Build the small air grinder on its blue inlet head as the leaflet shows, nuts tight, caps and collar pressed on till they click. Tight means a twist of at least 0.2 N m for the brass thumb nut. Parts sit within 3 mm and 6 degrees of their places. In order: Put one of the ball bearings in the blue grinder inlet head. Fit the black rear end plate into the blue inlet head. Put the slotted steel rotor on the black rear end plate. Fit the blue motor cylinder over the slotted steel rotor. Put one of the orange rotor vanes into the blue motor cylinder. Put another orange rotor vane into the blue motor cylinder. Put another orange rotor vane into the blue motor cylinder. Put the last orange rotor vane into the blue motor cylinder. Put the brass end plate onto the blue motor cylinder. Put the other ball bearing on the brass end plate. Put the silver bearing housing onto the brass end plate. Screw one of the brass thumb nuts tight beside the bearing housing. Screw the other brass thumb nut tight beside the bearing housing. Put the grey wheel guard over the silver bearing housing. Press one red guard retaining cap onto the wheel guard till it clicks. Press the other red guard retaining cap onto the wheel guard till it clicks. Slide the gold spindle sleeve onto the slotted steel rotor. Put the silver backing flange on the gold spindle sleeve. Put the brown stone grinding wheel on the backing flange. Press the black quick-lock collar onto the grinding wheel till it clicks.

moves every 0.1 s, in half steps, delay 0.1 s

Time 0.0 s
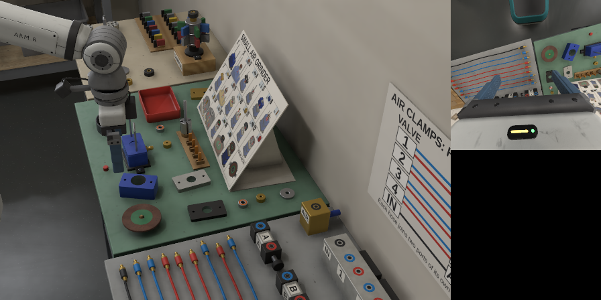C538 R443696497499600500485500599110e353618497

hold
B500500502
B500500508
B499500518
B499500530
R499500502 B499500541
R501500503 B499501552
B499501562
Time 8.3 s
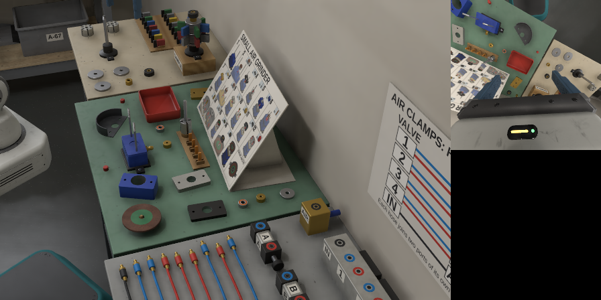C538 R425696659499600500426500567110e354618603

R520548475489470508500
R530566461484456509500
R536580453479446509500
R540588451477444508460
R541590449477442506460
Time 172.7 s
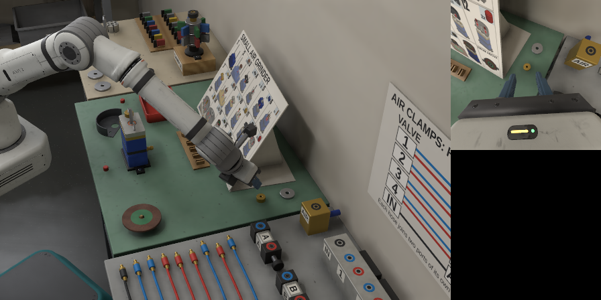C538 R517761551538582543575500433042e420667557

R520546531
R505532512
R499516502
R499506502
hold
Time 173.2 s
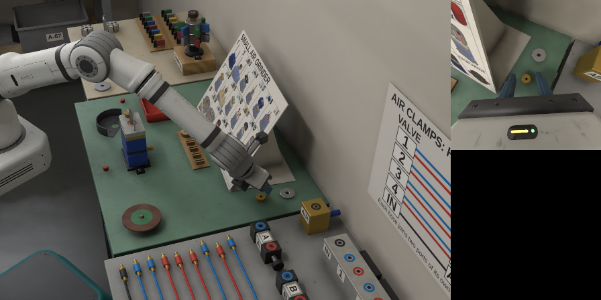C538 R523772557538582543574500433042e425675559

hold
R500508500
R500518500
R500530500
R500536500
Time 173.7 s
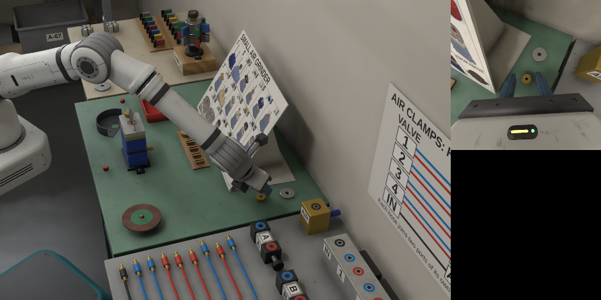C538 R523774557538582543574500433042e426676559

R500532500
R500522500
R500510500
hold
hold
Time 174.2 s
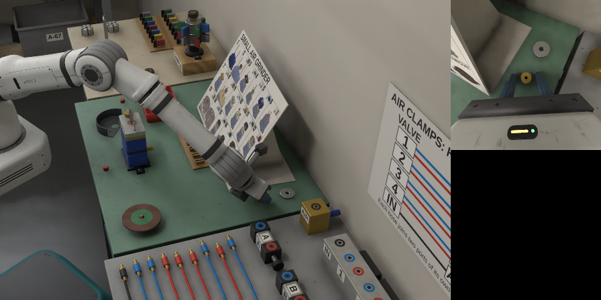C538 R523781557538582543574500433042e428681559

R500500500500500500460
R500500500500500500460
R500500500500500500460
R500498500500500500460
hold
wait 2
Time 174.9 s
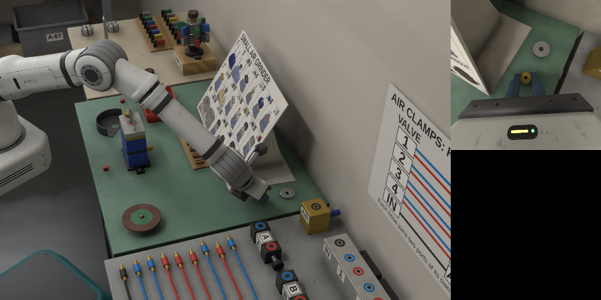C538 R523781557538582542574500433024e428681559

hold
R500500500
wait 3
R500486500
R496472500
R479452493
R457440486
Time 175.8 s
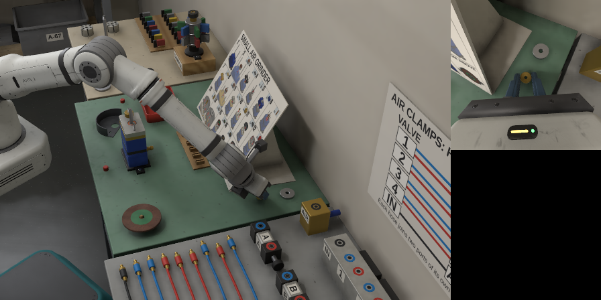C538 R522777557538582542574500433024e427679559

R433440481502498501500
R415450480502496501500
R406456493500488500500
R404456510499480502500
R405456529501472503500
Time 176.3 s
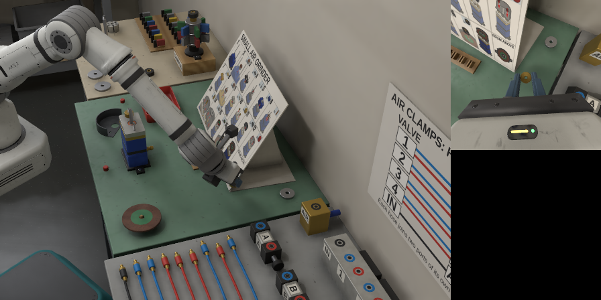C538 R502763554537582545578499437024e415659558

R408458542501466503500
R410460550499462502500
R412458555500460500500
R413458558502460501500
R413460558501458503500
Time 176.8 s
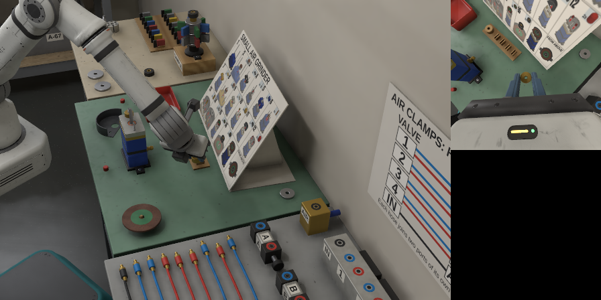C538 R477751566521582554594499465024e402644563

R413460558499458502500
R413460558499458502500
R413460558501458503500
R413460558502458501500
R413462558502458501500
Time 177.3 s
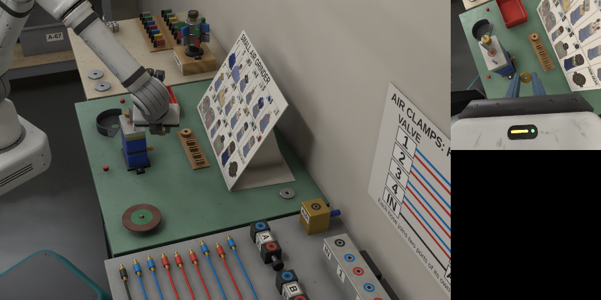C538 R454740581499582557600500502024e390632571

R415468554499460502500
R429488544499466502500
R449512532502476501500
R475526516502486501500
R493526505
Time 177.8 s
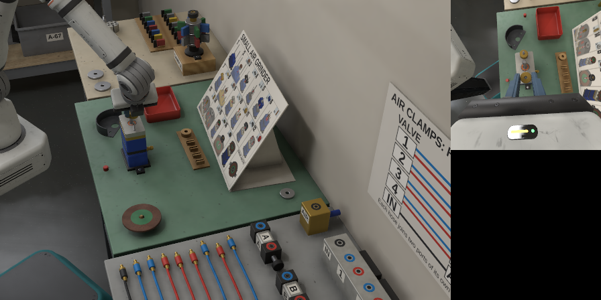C538 R436737592483582555595500530024e380626579

R500516500
hold
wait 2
R500500500
R500504500
R500506500
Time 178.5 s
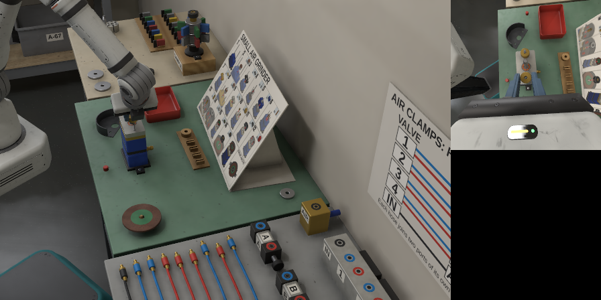C538 R436740593482582555595500532024e383627579

R501506498
R500506500498502499500
R500506500
R500504500500500500500
R501506498
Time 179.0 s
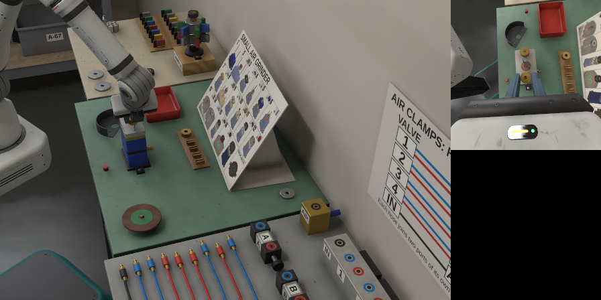C538 R435742593482582554595500531024e383627579

R500508500
R498512499
R498510499
R498510499
R498512499
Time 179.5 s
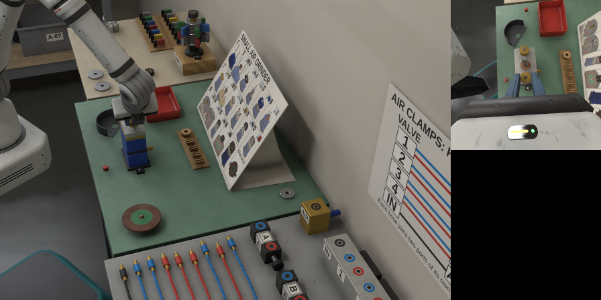C538 R436744593482582555595500531024e385628578

R498512499
R498510499
R498508499
R498506499
R498504499
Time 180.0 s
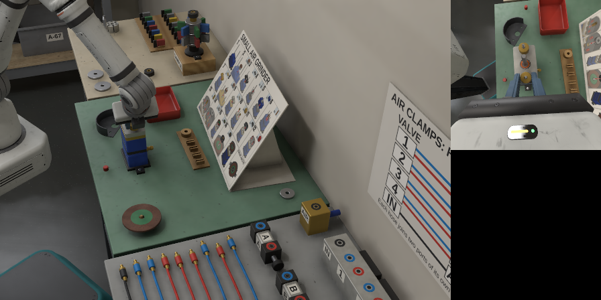C538 R436747593482582555595500531024e387629578

R498498499
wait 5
R498500499500500500515
R498500499500500500505
hold
hold
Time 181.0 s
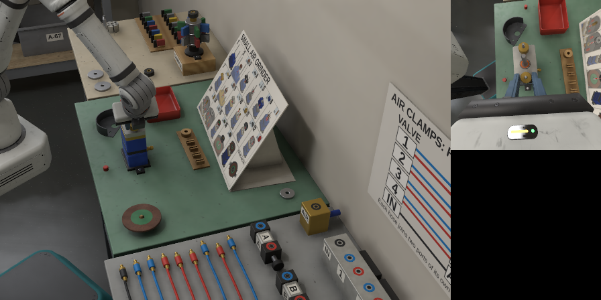C538 R436747593482582555595500531029e387629578

hold
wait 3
R500486500
R500470500499498502500
R498448499497494501500
R498438499498488499500
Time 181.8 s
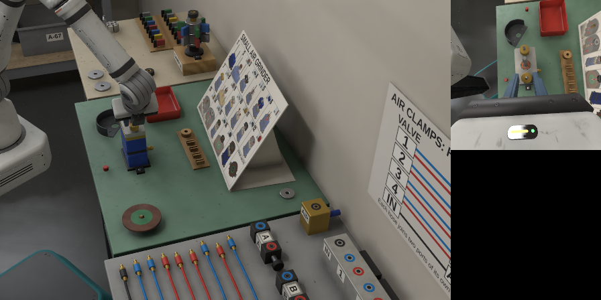C538 R436743592481582554595501532029e385628578

R494454499496464498500
R492480498493440496500
R495496497491430495500
R494498494490428493500
R495498493491428491500
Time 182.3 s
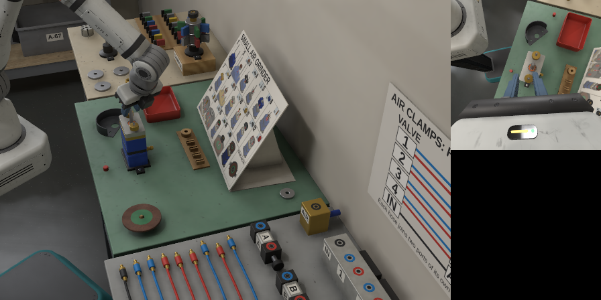C538 R434735592464586537571500570029e383627583

R497498494493428492500
R498498495495428493500
R498498495496428491500
R501496494498428487500
R501496494499430488500
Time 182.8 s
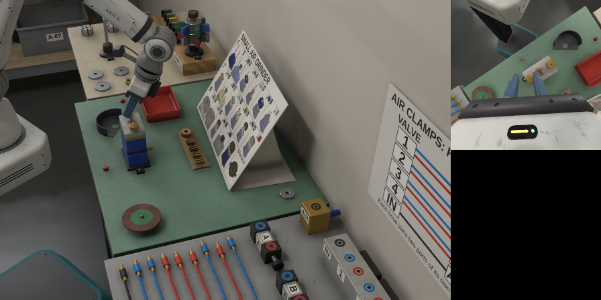C538 R433734590458591504511500599029e384626589

R503498495501430489500
R504498497501428489500
R504496497503428490500
R503496499505430491500
R504498500507430490500
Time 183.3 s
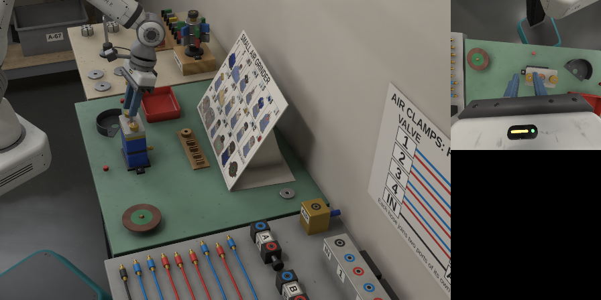C538 R434734589472594483447500585029e377623593

R504496500507428490500
R504496500506428492500
R504496502507428495500
R505498503511430497500
R504496505511430497500
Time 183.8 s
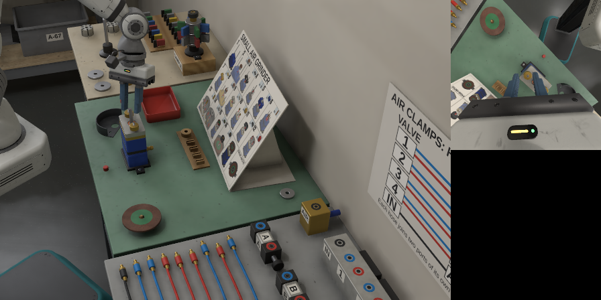C538 R436733589493597478406500533029e367620594

R503496504510428498500
R502496505512428499500
R502496505511428501500
R502496505510428503500
R500498504509428505500
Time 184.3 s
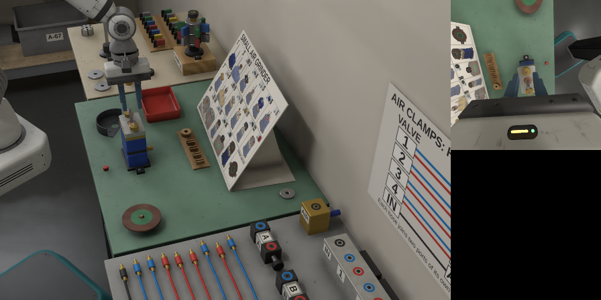C538 R436732590504599488406500467029e360618593

R500498504509428505500
R497500505508428506500
R497506505507430508500
R498524504505440507500
R499542502503454506500
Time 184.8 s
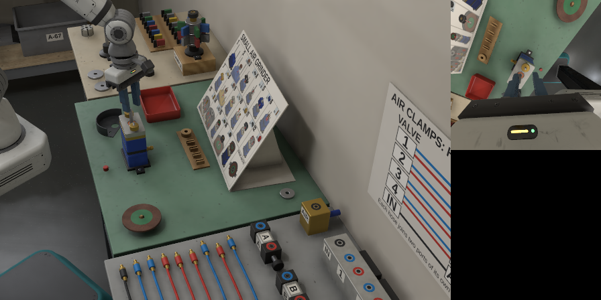C538 R436733592502600499445500416029e359618592

R499558502503476504500
R500564500502492501500
R500552500
R500536500
R500518500
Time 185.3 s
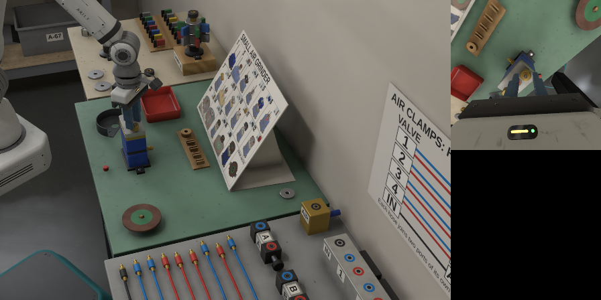C538 R436747592500600501459501409029e370621591

hold
hold
hold
R500500500500500500471
hold
hold
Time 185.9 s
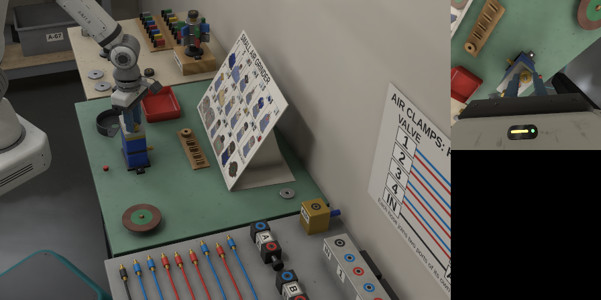C538 R436749592500600501459501409027e372622591

hold
hold
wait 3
R500500500500514500500
R500500500500532500500
R500500500500554500500
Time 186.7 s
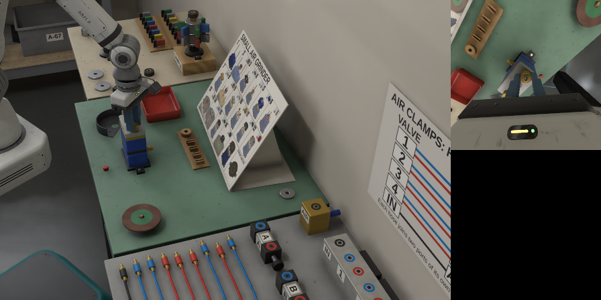C538 R436749592500600501453501412024e372622591

R500500500500572500500
R500500500500588500500
R498500499502596501500
R498500499502600501500
R498500499500602500500
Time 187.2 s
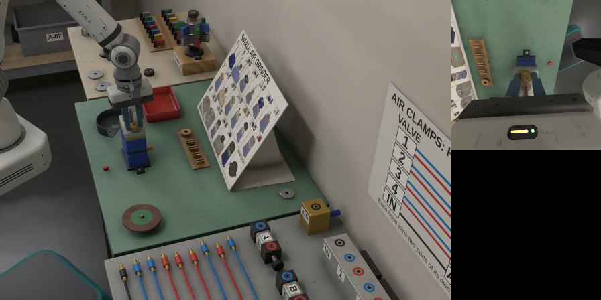C538 R436749592500600501405501468024e372622591

R498500499500602500500
R498500499502602501500
R498500499502602501500
R498500499500602500500
R498500499500600500500
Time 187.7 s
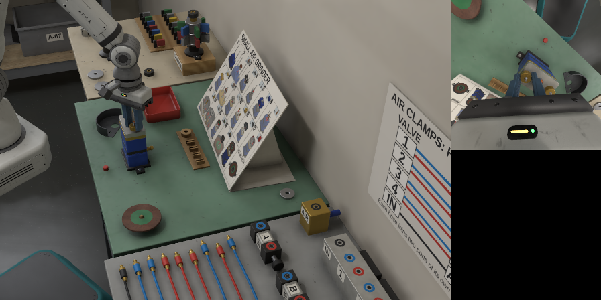C538 R436749592501600500419501559024e372622591

R498500499502600501500
R498500499502602501500
R498500499502602501500
R498500499502602501500
R498500499500602500500
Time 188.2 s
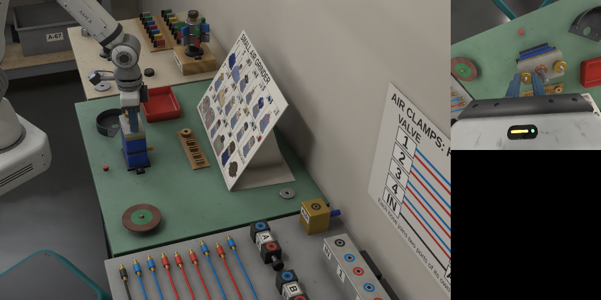C538 R436749592500600499501501600024e373622592

R498500499501602498500
R498500499503600499500
R497500501502600501500
R497500501502602501500
R497500501500602500500
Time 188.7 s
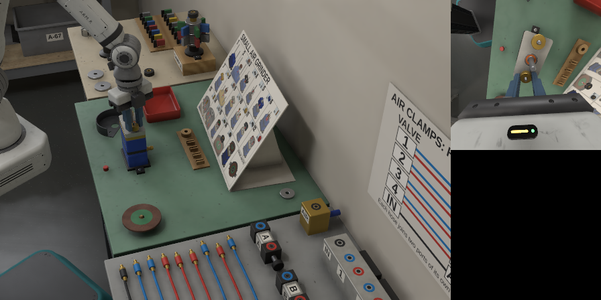C538 R436749592500600499581501558024e373622592

R497500501502602501500
R497500501503602499500
R497500501501602498500
R497500501500600500500
R497500501500600500500
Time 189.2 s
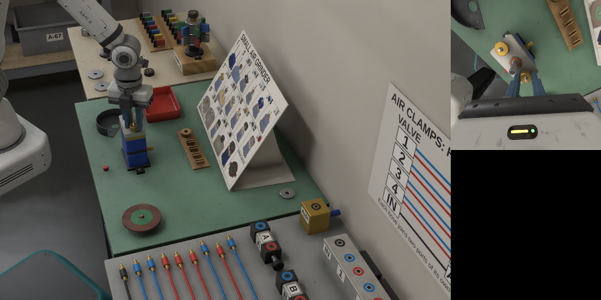C538 R436749592500600500594500467024e373622591

R499500502502602501500
R500500500502600501500
R500500500501588498500
R500500500501570498500
R500500500500540500500
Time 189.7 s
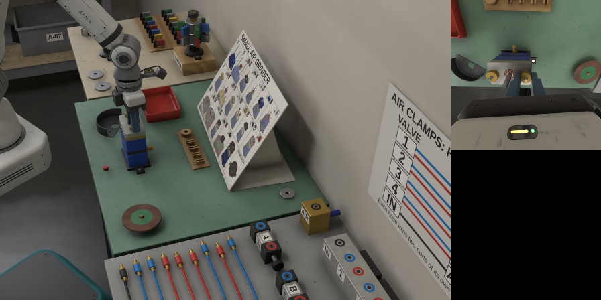C538 R436749592500600500536500407024e373622591

hold
hold
hold
R500500500500500500514
R500500500500500500506
hold
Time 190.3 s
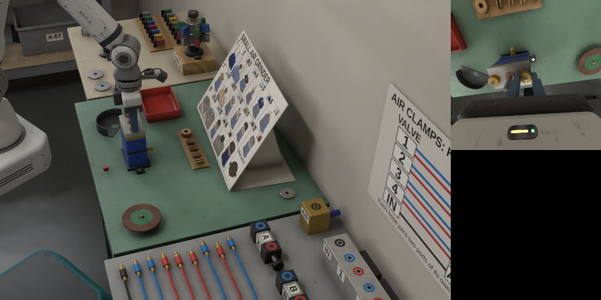C538 R436749592500600500525500403025e373622591

hold
R500500500506494501500
R500500500514482503500
R498500499514456503500
R500500500510424498500
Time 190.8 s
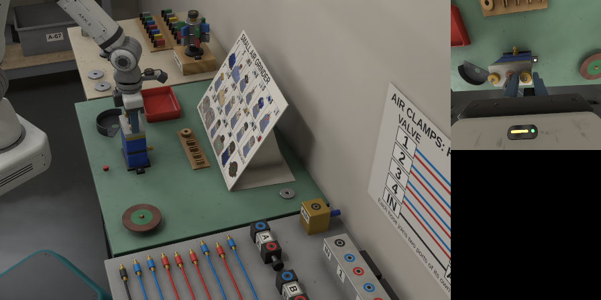C538 R436749592498600506534507406030e373622590

R500500500504402493500
R500500500502394492500
R500498500502394492500
R500498500502394492500
R500500500502394492500
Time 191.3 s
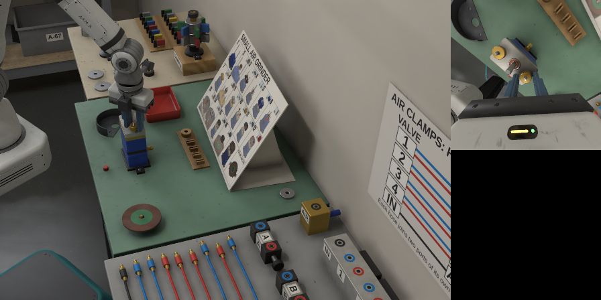C538 R436749592497600508595505471030e374623590

R499500502502394492500
R500500500502396492500
R498500499502396492500
R498500499503394490500
R500500500503394490500
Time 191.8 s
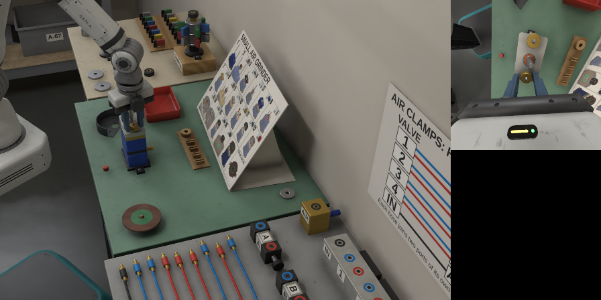C538 R436749592497600508577497563030e374623590

R500500500502394492500
R500500500502394492500
R500500500502394492500
R500498500500396491500
R500498500500396491500
